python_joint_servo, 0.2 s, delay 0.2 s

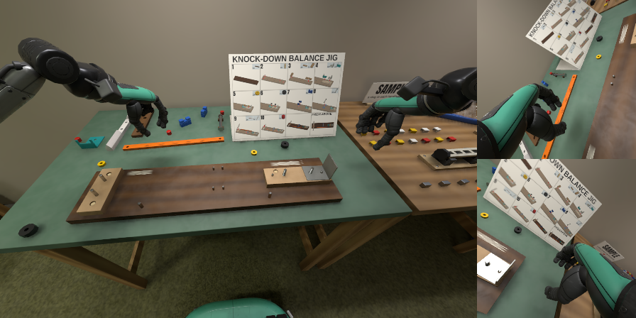R joints 91 94 -75 118 -102 64 -151, 472 -390 154, 0 0 -100, 100 -1 0, 52, tips 15 13 124, 21 80 125, 4 80 125, -12 81 122, -28 83 110. L joints 68 54 -45 106 72 -74 4, 553 187 156, 7 1 -100, -79 61 -5, 31, tips 15 -24 124, 24 -70 125, 7 -70 126, -10 -40 66, -22 -39 59. Torso joints 232. Base. Head -5 38. Camera 145 -8 435, 69 -7 -72, -9 -100 1
right.servo_j([1.591, 1.639, -1.310, 2.068, -1.788, 1.109, -2.644])
right.gripper.move(0.052)
right.move_thumb(0.015, 0.013, 0.124)
right.move_index(0.021, 0.080, 0.125)
right.move_middle(0.004, 0.080, 0.125)
right.move_ring(-0.012, 0.081, 0.122)
right.move_little(-0.028, 0.083, 0.110)
left.servo_j([1.184, 0.942, -0.788, 1.854, 1.251, -1.287, 0.072])
left.gripper.move(0.031)
left.move_thumb(0.015, -0.024, 0.124)
left.move_index(0.024, -0.070, 0.125)
left.move_middle(0.007, -0.070, 0.126)
left.move_ring(-0.010, -0.040, 0.066)
left.move_little(-0.022, -0.039, 0.059)
torso.move(0.232)
base.move(0.000, 0.000, 0.000)
head.move(-0.088, 0.662)

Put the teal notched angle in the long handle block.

left.servo_j([1.161, 1.027, -0.738, 1.700, 1.263, -1.292, 0.079])
left.move_middle(0.007, -0.069, 0.126)
left.move_little(-0.021, -0.040, 0.059)
